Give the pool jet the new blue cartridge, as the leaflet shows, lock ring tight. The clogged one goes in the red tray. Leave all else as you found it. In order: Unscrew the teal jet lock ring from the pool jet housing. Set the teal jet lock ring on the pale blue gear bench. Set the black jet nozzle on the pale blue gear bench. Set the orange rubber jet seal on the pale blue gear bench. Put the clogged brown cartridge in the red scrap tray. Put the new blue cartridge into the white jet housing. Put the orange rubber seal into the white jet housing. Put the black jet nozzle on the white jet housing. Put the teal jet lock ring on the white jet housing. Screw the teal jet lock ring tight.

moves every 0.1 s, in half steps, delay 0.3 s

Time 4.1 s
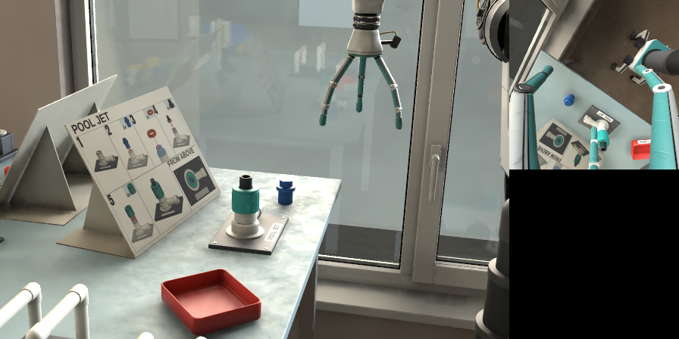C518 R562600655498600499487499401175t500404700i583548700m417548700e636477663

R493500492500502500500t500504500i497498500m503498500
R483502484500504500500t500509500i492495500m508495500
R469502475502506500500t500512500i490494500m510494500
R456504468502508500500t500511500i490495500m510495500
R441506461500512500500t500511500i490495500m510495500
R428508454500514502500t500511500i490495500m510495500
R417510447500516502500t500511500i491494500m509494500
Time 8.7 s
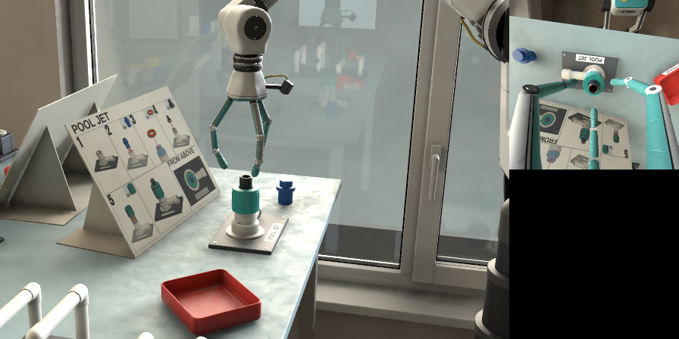C518 R497618616498600500439499421077t500455700i539522700m461522700e562494653

R503546497500518502500e482530500
R503540497500516502500
R505534497500512500500
R502526498500510500500
R502518498500508500500
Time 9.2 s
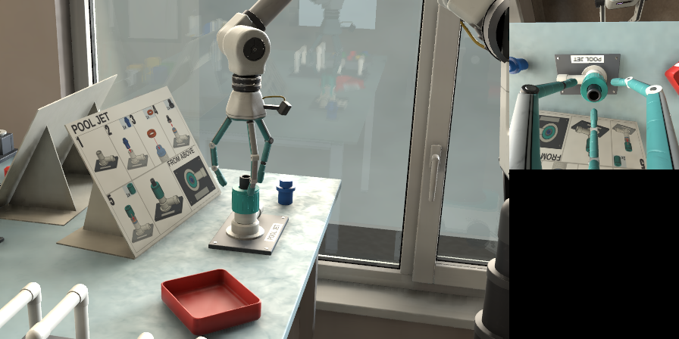C518 R497628617498600501429499429077t500455700i539522700m461522700e557498651

R502510498
hold
hold
R500498498
hold
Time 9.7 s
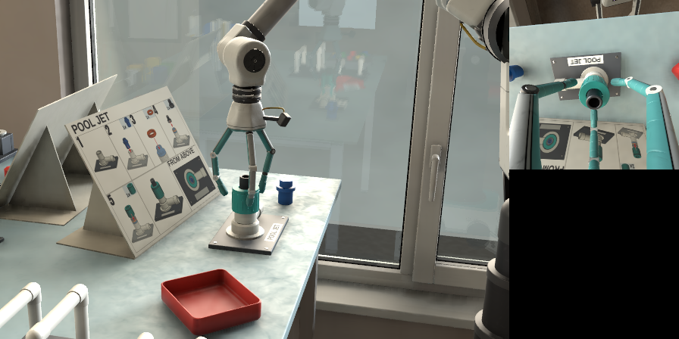C518 R497633617498600501425499434077t500455700i539522700m461522700e555501650

hold
Rt500503500i497499500m503499500
Rt500508500i493496500m507496500
Rt500512500i490494500m510494500
Rt500512500i489494500m511494500
Rt500501500i498499500m502499500
Rt500511497i486492496m513493496
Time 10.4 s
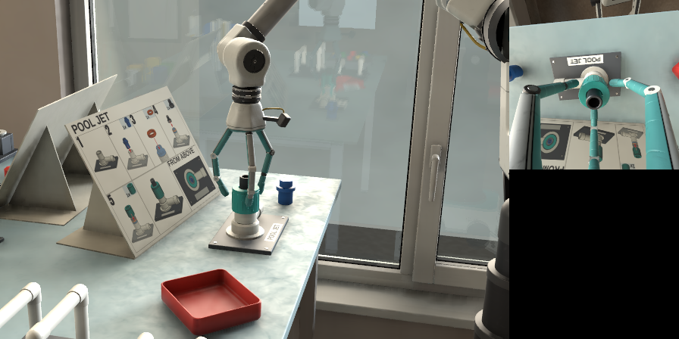C518 R497633617498600501425499434066t500461700i534520700m466520700e555501650

Rt500526492i468481488m530482488
Rt500540485i452471477m546473478
Rt500539486
Rt500537487
Ri454470478
hold
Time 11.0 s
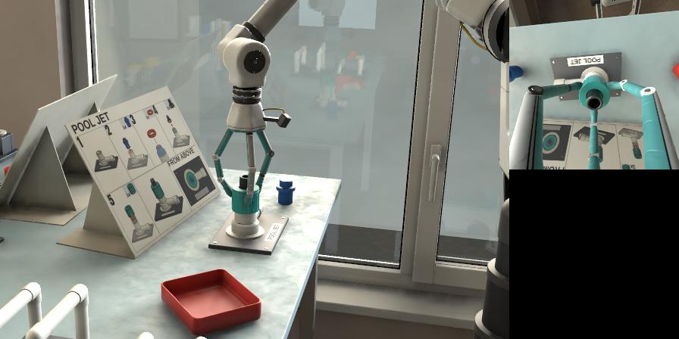C518 R497633617498600501425499434050t500469698i527518699m474515698e555501650

hold
R500496498500496500500
R500496498500490500500
R500496498500484500500i455469478m546475479
R500496498502478500500
R498496498502472500500
R500496498500466500500i456466478m547478479
R500496498500462500500
R500496498500458500500i459464478m549481479
